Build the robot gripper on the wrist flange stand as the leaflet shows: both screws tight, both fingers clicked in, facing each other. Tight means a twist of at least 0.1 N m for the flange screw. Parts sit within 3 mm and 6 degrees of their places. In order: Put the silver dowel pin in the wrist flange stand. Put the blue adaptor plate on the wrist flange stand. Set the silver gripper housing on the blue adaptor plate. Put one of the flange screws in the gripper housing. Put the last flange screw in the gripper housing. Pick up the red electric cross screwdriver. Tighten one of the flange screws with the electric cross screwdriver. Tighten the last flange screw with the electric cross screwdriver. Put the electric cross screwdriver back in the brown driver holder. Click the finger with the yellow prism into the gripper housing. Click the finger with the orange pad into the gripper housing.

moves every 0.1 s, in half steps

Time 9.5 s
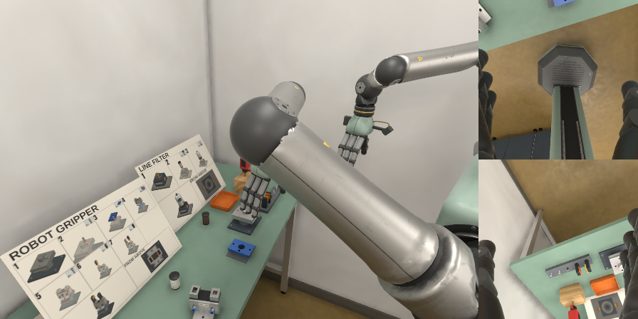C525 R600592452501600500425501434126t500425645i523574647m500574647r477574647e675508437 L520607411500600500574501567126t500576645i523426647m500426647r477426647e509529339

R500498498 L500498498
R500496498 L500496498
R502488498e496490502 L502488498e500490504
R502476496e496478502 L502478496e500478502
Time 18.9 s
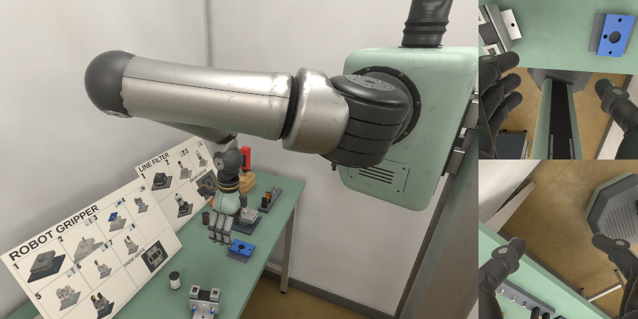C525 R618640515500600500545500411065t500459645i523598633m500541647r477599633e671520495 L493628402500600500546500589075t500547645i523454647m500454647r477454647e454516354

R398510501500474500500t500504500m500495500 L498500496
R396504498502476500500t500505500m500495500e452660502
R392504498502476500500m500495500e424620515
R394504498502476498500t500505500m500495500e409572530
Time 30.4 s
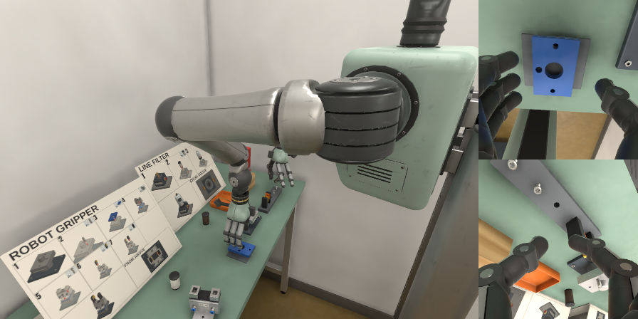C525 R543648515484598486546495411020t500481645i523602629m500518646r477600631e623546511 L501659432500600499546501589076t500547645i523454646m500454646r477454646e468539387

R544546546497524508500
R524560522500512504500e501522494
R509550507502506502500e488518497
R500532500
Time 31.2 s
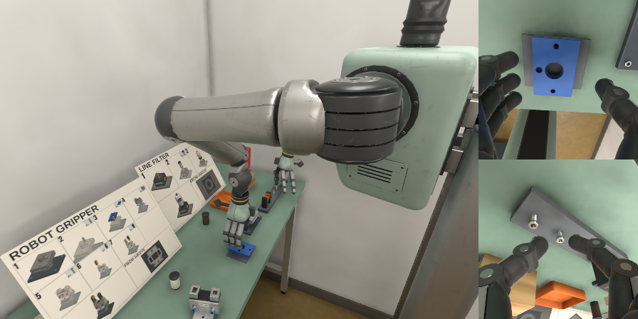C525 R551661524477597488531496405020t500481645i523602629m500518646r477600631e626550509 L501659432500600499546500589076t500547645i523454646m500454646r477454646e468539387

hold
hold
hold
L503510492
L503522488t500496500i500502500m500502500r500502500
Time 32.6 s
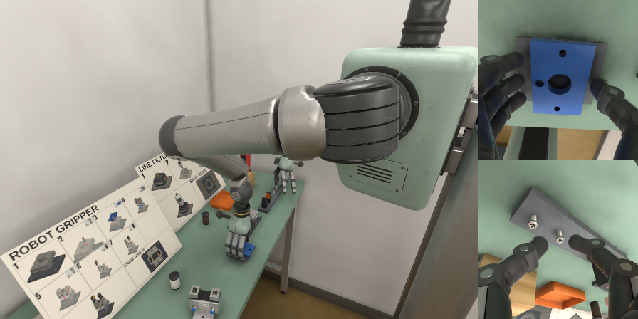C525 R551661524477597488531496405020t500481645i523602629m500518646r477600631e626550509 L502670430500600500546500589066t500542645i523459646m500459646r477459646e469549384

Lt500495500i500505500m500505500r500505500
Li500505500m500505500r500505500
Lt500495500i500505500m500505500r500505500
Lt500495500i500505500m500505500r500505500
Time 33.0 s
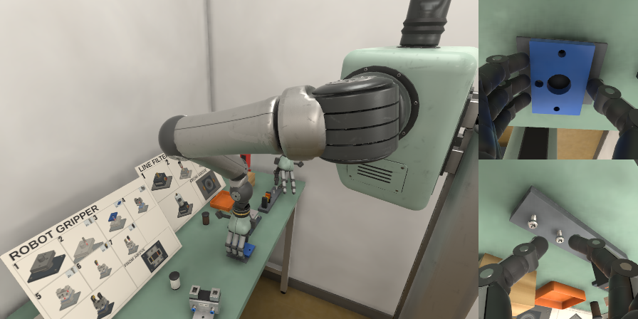C525 R551661524477597488531496405020t500481645i523602629m500518646r477600631e626550509 L502670430500600500546500589055t500537645i523465647m500465647r477465647e469549384

Lt500496499i500502500m500502500r500502500
Lt500490498i500504499m500504499r500504499
Lt500484497i500507499m500507499r500507499
Lt500485497
Lt500485497i500509499m500509499r500508499
Lt500487497i500508499m500508499
Lt500488498i500507499m500507499r500507499
L500496498t500489498i500506499m500506499
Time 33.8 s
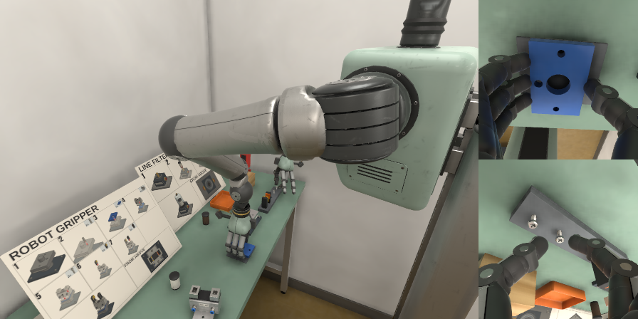C525 R551661524477597488531496405020t500481645i523602629m500518646r477600631e626550509 L502670430500600500546500589051t500535645i523466646m500466646r477466646e469549384

L500486498t500490498r500506499
L500470498500498500500
L500448496500486500500
L500430496500470500500
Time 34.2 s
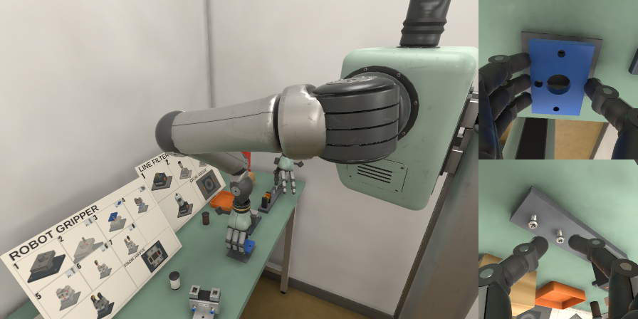C525 R551661524477597488531496405020t500481645i523602629m500518646r477600631e626550509 L502664430500600500542500591052t500535645i523466646m500466646r477466646e467545383

R500496496 L500428502500454500500
L501440508500442500500
L503460514498436500500
L504476520498434500500
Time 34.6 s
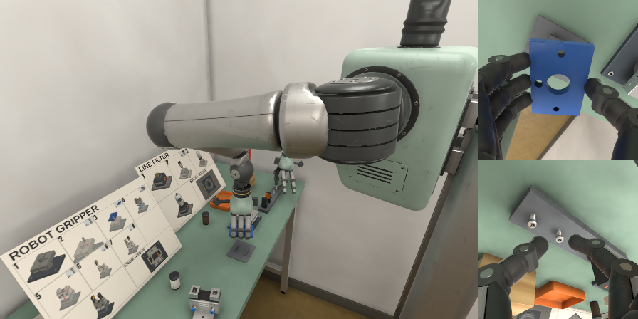C525 R551661524477597489531496405020t500481645i523602629m500518646r477600631e626550509 L502651432500600500501500600052t500535645i523466646m500466646r477466646e465541381

L506486527500434500500
L505492529500436500500
L505494529500436500500
L505496529500434500500
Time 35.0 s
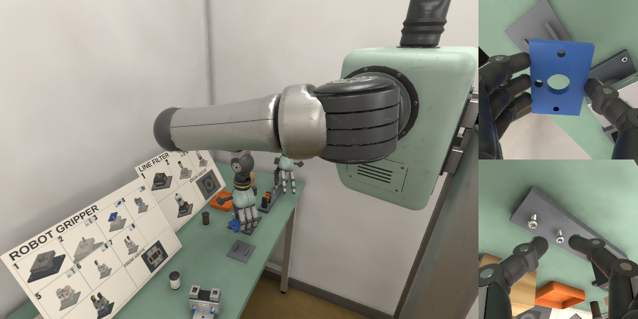C525 R551661524477597488531496405020t500481645i523602629m500518646r477600631e626550510 L503649439500600500454500589052t500535645i523466646m500466646r477466646e468544384

L505498529500434500500
L503500530500434500500e518512520
L505500531502434500500
L503498530502434500500
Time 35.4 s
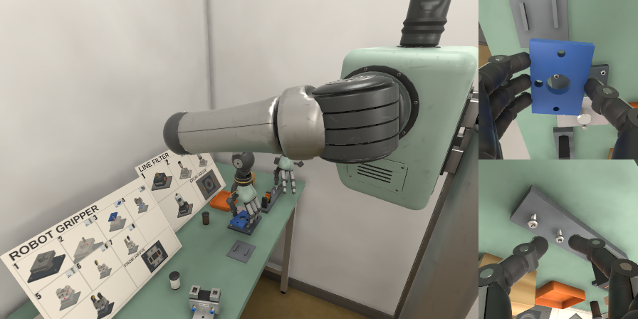C525 R551661524477597489531496405020t500481645i523602629m500518646r477600631e626550509 L504649446500600500416500555052t500535645i523466646m500466646r477466646e471548388

L505498531500436500500e522506526
L505498531500436500500e523496530
L505498531500436500500e524502526
L505500531500434500500e524514520
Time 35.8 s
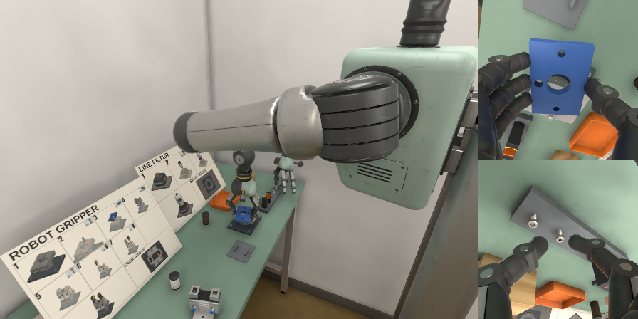C525 R551661524477597489531496405020t500481645i523602629m500518646r477600631e626550509 L505649453500600500401500515052t500535645i523466646m500466646r477466646e476549393

L505500529502434500500e524514522
L503498530502434500500e525498528
L503498530500436500500e527496529
L505498531500436500500e532510527
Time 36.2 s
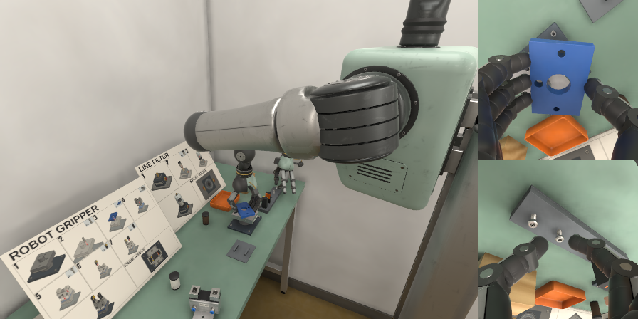C525 R551661524477597489531496405020t500481645i523602629m500518646r477600631e626550509 L506650461500600500408500460052t500535645i523466646m500466646r477466646e481550399

L505498529500434500500e532514523
L505498529500434500500
L504500526502440500500
L504504522502448500500
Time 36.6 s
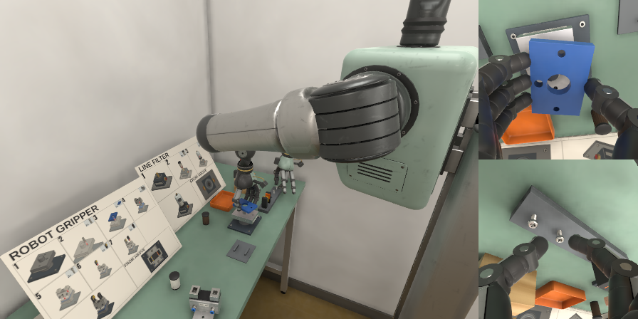C525 R551661524477597488531496405020t500481645i523602629m500518646r477600631e626550509 L507650468500600500434500425052t500535645i523466646m500466646r477466646e487553403

L503510514500464500500
L501512506500480500500
L502506502
L500500498502498500500
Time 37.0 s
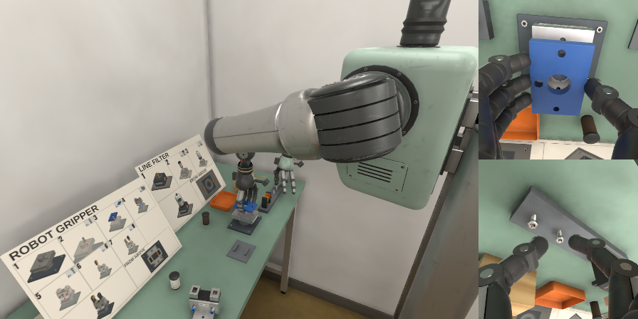C525 R551661524477597488531496405020t500481645i523602629m500518646r477600631e626550509 L507653471500600500454500411052t500535645i523466646m500466646r477466646e491555405

hold
hold
hold
hold
L502496496
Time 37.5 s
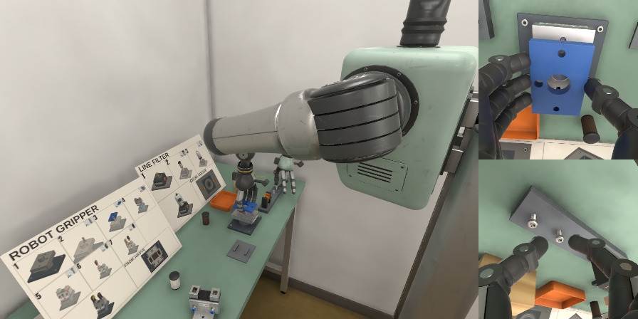C525 R551661524477597488531496405020t500481645i523602629m500518646r477600631e626550509 L507653471500600500454500411052t500535645i523466646m500466646r477466646e491555404

hold
hold
hold
L499498494
L499502492498500500500
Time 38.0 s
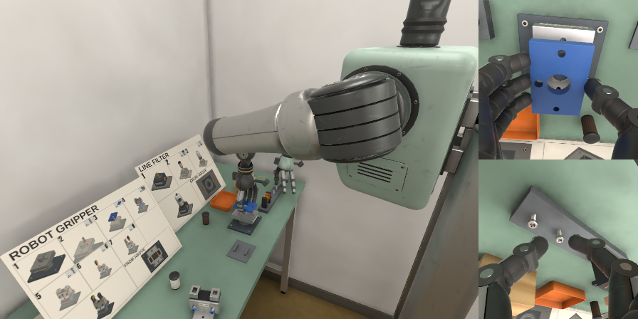C525 R551661524477597488531496405020t500481645i523602629m500518646r477600631e626550509 L507653471500600500454500411052t500535645i523466646m500466646r477466646e490555404

L501506492
L503508494
L500508496
L500508496
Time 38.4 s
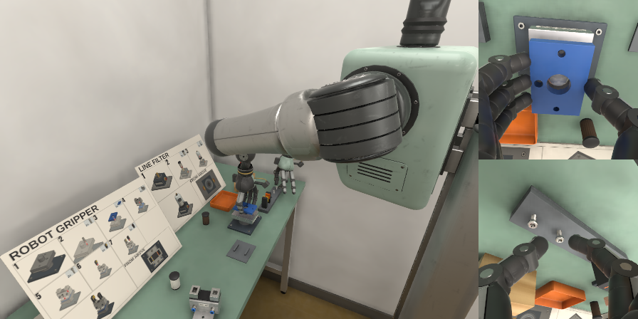C525 R551661524477597488531496405020t500481645i523602629m500518646r477600631e626550509 L507655470500600499454499411052t500535645i523466646m500466646r477466646e491556405

L500508496
L500510496
L500510496
L500508496
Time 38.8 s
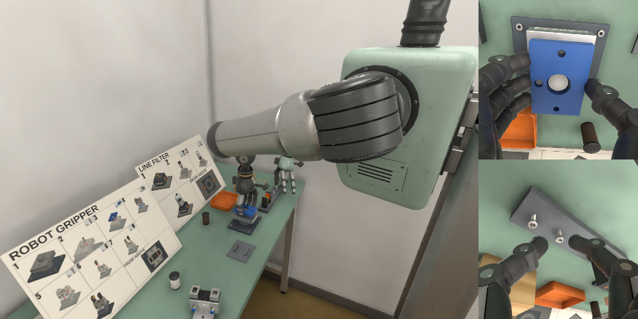C525 R551661524477597488531496405020t500481645i523602629m500518646r477600631e626550509 L507657470500600499454499411052t500535645i523466646m500466646r477466646e493557405

L500508496
L500508496
L500508496
L500506496
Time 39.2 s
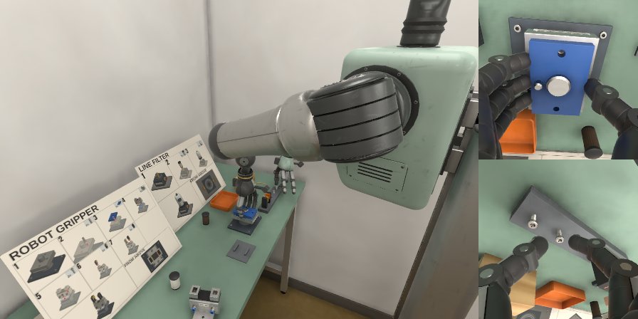C525 R551661524477597488531496405020t500481645i523602629m500518646r477600631e626550509 L507660470500600499454499411051t500535645i523466646m500466646r477466646e494558405

L500496496
hold
hold
L500498496
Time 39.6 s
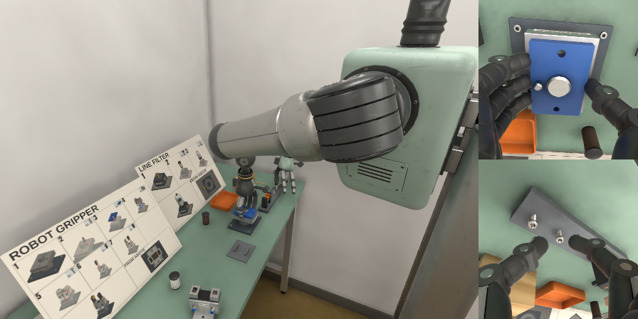C525 R551661524477597488531496405020t500481645i523602629m500518646r477600631e626550509 L507660470500600499454499411052t500535645i523466646m500466646r477466646e493558405

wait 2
Lt500490498i500505499m500505499
Lt500495500i500503500m500503500r500502500
Lt500501500i500499500m500500501r500499500
Lm500499500
Li500499500r500499500
Lt500501500i500499500m500499500r500499500
Li500498500m500498500r500498500
Lt500505500i500496500m500495500r500496500
Li500496500m500495500r500496500
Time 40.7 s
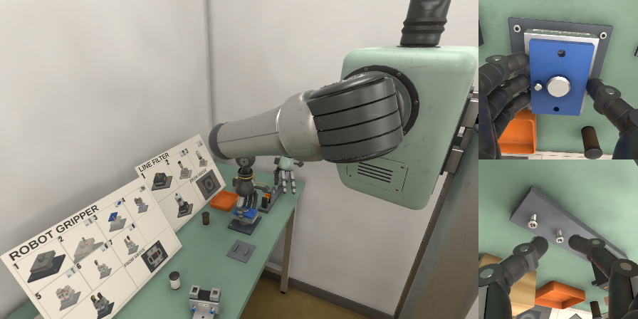C525 R551661524477597488531496405020t500481645i523602629m500518646r477600631e626550509 L507660470500600499454499411058t500538645i523463647m500463647r477463646e493558405

Lt500503500
Lt500501500i500499500m500500499r500499500
L500490496t500502500i500498500m500498500r500498500
L500476496t500501500i500499500m500500501r500499500
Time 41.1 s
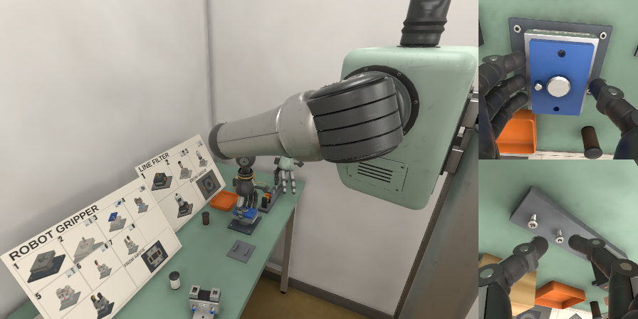C525 R551661524477597488531496405020t500481645i523602629m500518646r477600631e626550509 L507659470500600499454499411063t500541645i523461647m500460646r477461646e493558405

L498454496500502500500t500503500i500497500m500497500r500496500
L499430492500504500500i500497500r500497500e474454502
L490432473500520500500e455436490
L479456442500546500500e438444470
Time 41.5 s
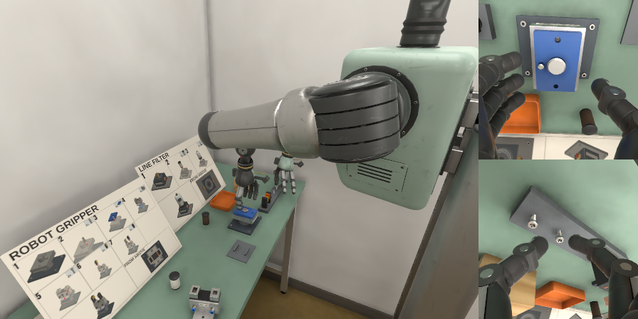C525 R551661524477597488531496405020t500481645i523602629m500518646r477600631e626550510 L506647469500600500448500414068t500544645i523458647m500458646r477458646e486549403

L471478421500564500500t500501500e434464452
L470490417500568498500e440476448
L469496421500566498500
L469498421500568500500
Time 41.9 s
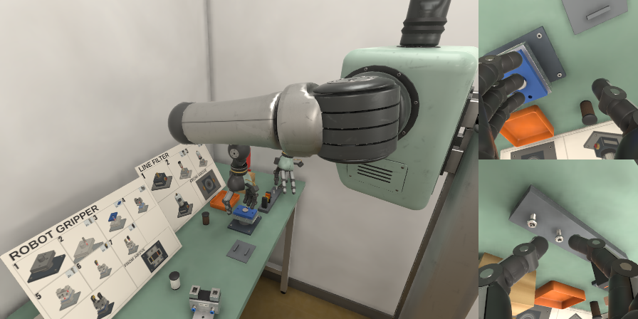C525 R551661524477597488531496405020t500481645i523602629m500518646r477600631e626550509 L500644451500600500414500449069t500544645i523457647m500457646r477457646e472542391

L471496423500566500500
L471496421498566500500
L471496419498568500500
L469496419500568500500
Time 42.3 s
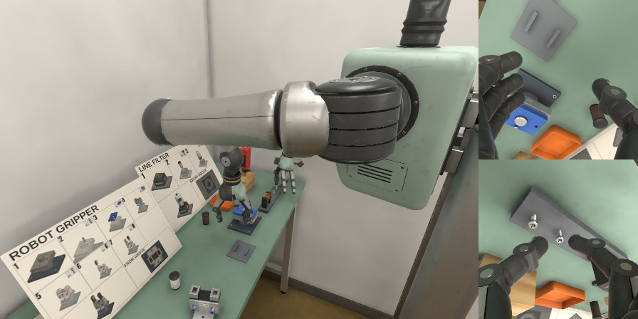C525 R551661524477597488531496405020t500481645i523602629m500518646r477600631e626550509 L494643435500600500400500498069t500544645i523457647m500457646r477457646e463538378

L469498419500568500500
L469498421500568500500
L471496423500566500500
L471496421500566500500
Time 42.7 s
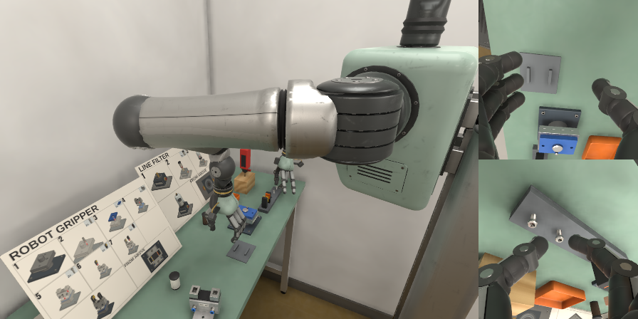C525 R551661524477597488531496405020t500481645i523602629m500518646r477600631e626550509 L487643418500600500412500548069t500544645i523457647m500457646r477457646e456533363

L469496421500568500500
L469496421500568500500
L471498421500566500500
L471498419500568500500
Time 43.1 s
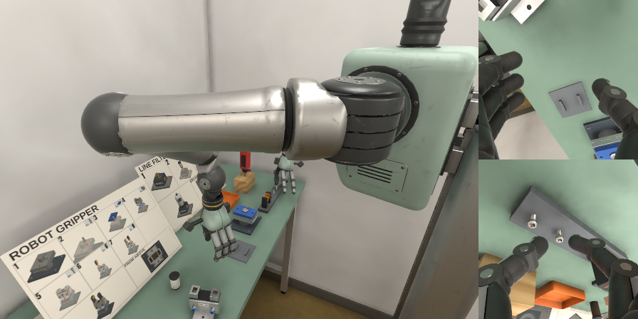C525 R551661524477597488531496405020t500481645i523602629m500518646r477600631e626550509 L481642400500600500447500585069t500544645i523457647m500457646r477457646e453529346

L471496421500568500500e496494413
L469496421500568500500e502500410
L471502423500564500500e508502416
L472510429500560500500e511506425
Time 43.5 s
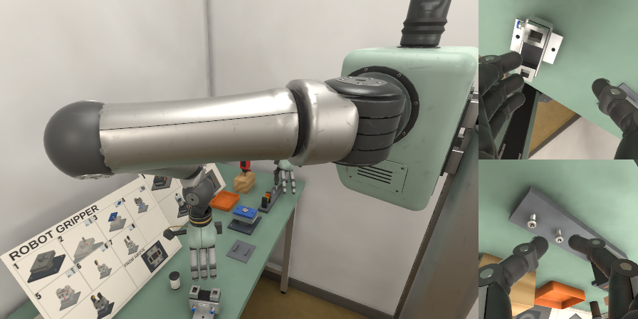C525 R551661524477597489531496405020t500481645i523602629m500518646r477600631e626550509 L475642384500600500494500600069t500544645i523457647m500457646r477457646e453528326

L481516448500546500500e511516445
L491522471500526500500e508524475
L497520488e503520488
L500508498500502502500e500510500
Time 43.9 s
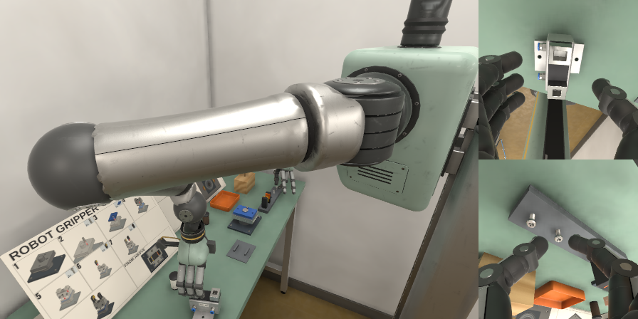C525 R551661524477597489531496405020t500481645i523602629m500518646r477600631e626550509 L472647376501600500517500599069t500544645i523457647m500457646r477457646e455532317

Le500504504
hold
hold
hold
